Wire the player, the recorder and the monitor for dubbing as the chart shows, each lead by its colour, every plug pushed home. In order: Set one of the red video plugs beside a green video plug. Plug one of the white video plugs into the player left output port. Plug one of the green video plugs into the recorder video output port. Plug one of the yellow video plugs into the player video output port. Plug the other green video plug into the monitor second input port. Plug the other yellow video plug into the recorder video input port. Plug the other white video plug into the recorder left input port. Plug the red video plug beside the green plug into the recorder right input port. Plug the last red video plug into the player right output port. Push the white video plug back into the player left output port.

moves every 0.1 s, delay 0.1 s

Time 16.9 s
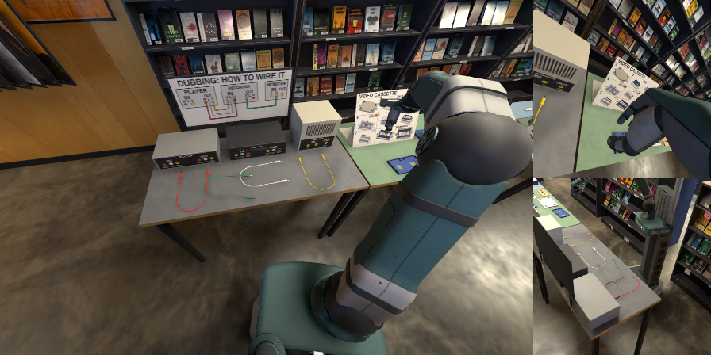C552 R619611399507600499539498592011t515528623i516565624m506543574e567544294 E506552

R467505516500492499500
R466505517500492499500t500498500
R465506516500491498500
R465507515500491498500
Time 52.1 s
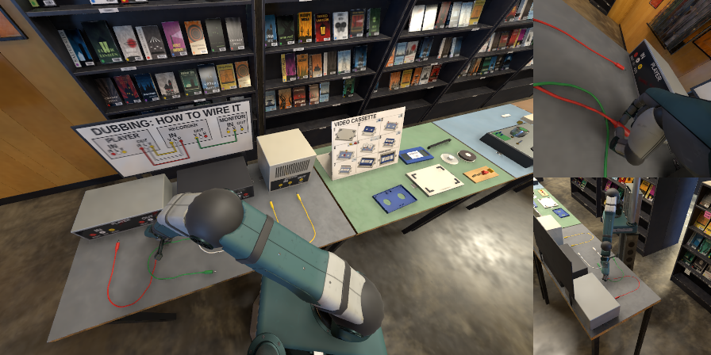C552 R395689316501600507404500528001t518534606i518556608m506544565e480574285 E506552

R507491499499501500500
R510492497499502500500
R512494497498502500500
R513496497499502500500
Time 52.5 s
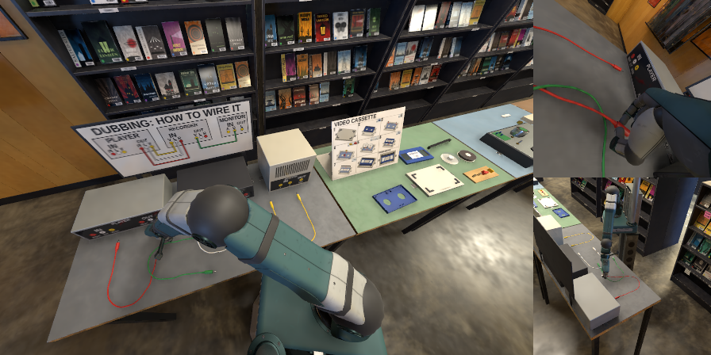C552 R398686315502600506405500530001t518534606i518556608m506544565e482570284 E506552

R512498498499502500500
R511498498499502500500
R509499498499502500500
R508500498
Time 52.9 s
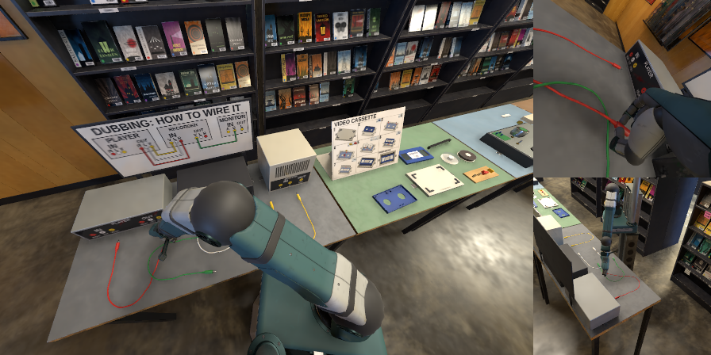C552 R402685314501600504406500533001t518534606i519556608m506544565e485567284 E506552

R507499499499501500500
R506499499
hold
hold
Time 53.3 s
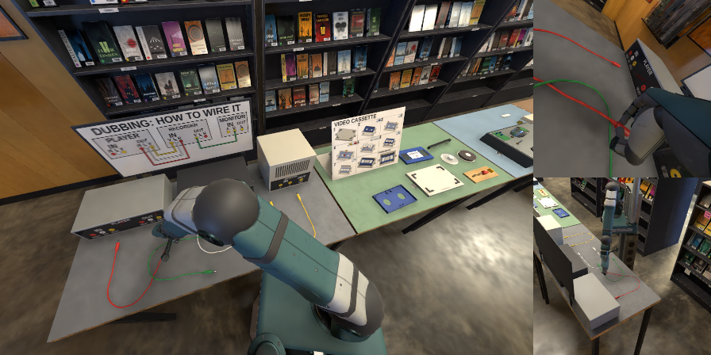C552 R405685314501600503406500534000t518534606i519556608m506544565e486565284 E506552

hold
R503500499499501499500t499504498i501493496m500501500
R506500499497502498500t499508496i502490494
R507500499496503497500t500509495i503489493m500501499
R508499498496503496500t500510495i502488493
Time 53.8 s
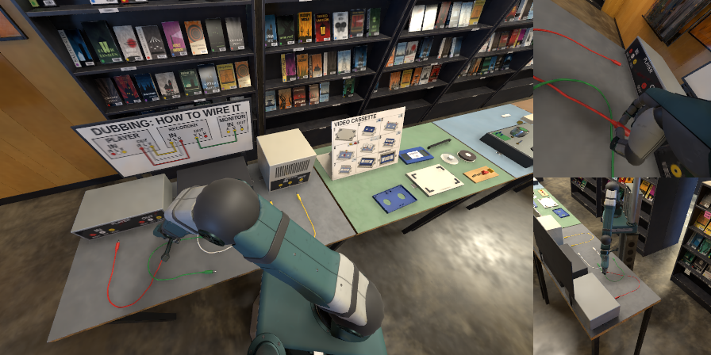C552 R406685313503600501407503536001t518534606i519556608m506544565e486565284 E506552

R508499498496504496500m500501498
R509500497496504496500
R510501496495505495500m500500499
R511500496495505494500
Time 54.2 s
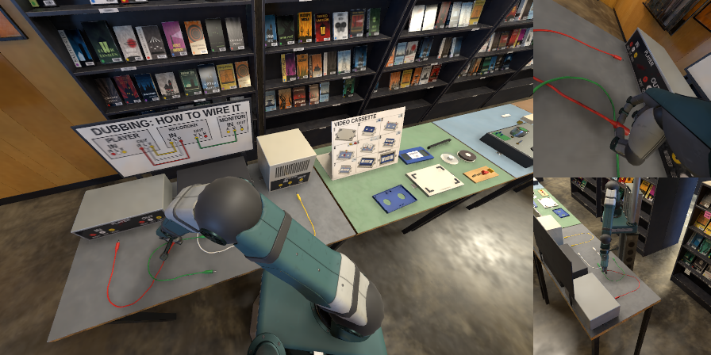C552 R410685312509599495409510540001t517534606i523554608m506545563e487564284 E506552

R512500496494506494500
R513500495494506493500
R514500493494507493500
R514499493493508493500t502511494
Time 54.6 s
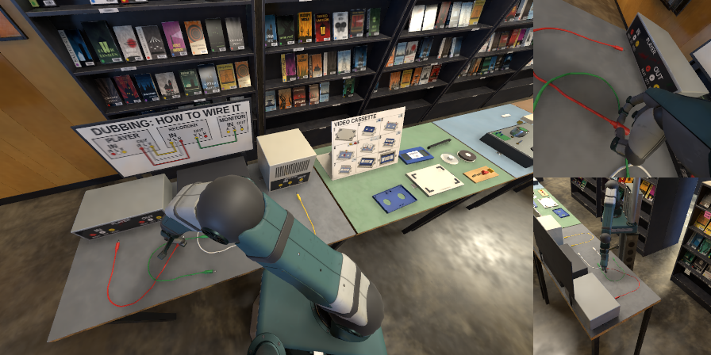C552 R415685310517597485414522546000t517534607i523554608m506545563e488563284 E506552

R515500492493509493500
R515500491493509493500
R515500490494509493500
R515500490494509493500
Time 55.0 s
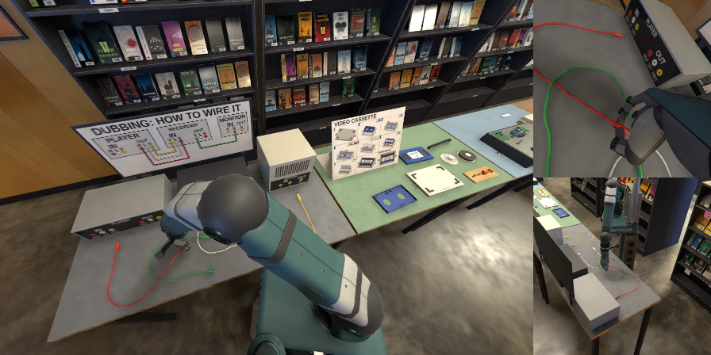C552 R421685306523594475422533553000t517534606i523554608m506545563e489562283 E506552

R515501489494510493500
R514502489494510493500
R513503489495509494500
R512503489496508494500
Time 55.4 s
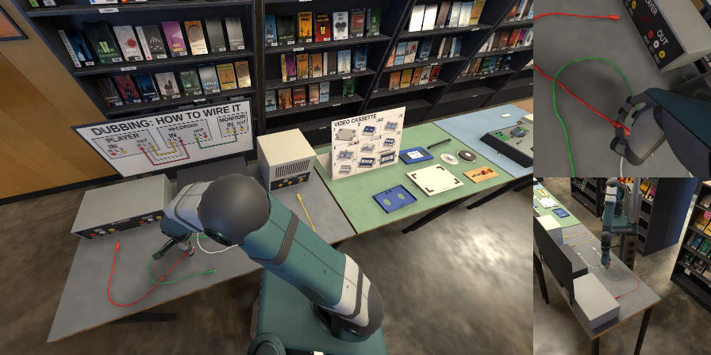C552 R428685301528589463435546561000t518534606i523554608m506545563e490561282 E506552

R512503488496508495500
R511503488497508495500
R510504489497507496500t503511494i498489493
R508504490498507496500
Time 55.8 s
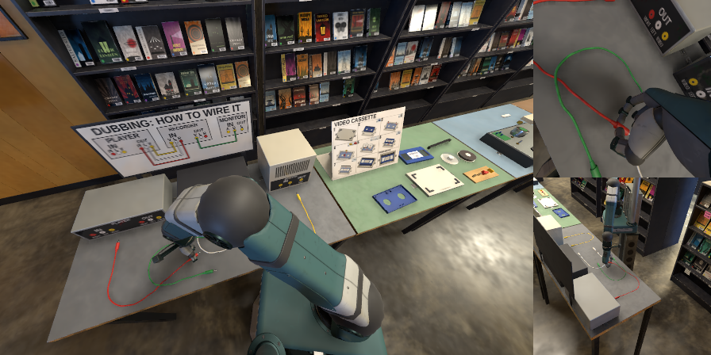C552 R432686296529585456445552565000t518534606i523554608m506545563e490560281 E506552

R507503491498506497500
R506503492498505497500
R506502492499505498500
R506502492499505498500i501490493
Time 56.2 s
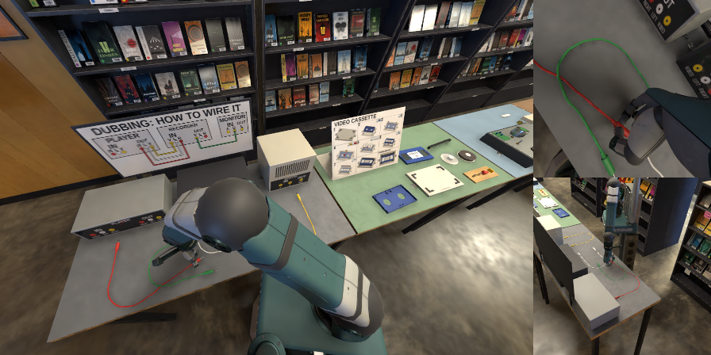C552 R435688292529582451454557568001t519534606i520555608m506545563e490560280 E506552

R504501495
hold
Ri498489493
hold
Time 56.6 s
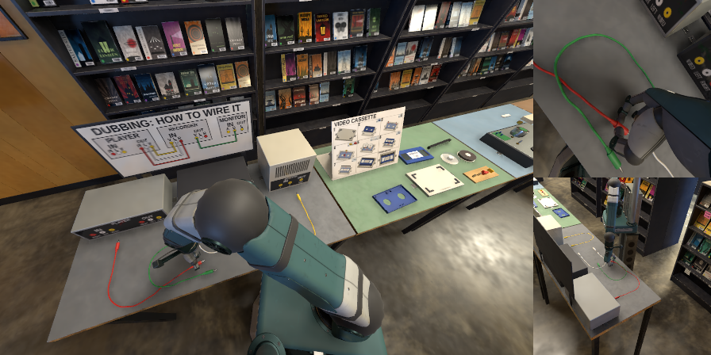C552 R436688290528582449457558569000t519534606i524554608m506545563e490560280 E506552

hold
hold
hold
R500500501t501508496i501493496
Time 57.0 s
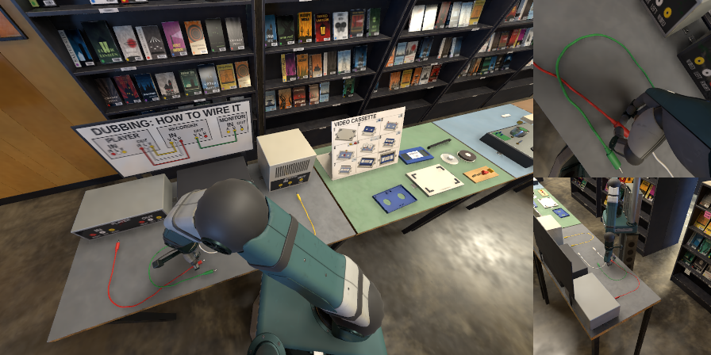C552 R436688290528582449457558569001t519534606i519555608m506545563e490560280 E506552

Rt500502499i500498499
R499500502t500499500i500501500
Rt500496500i500503500
R498499502t500494500i500506500m500500501
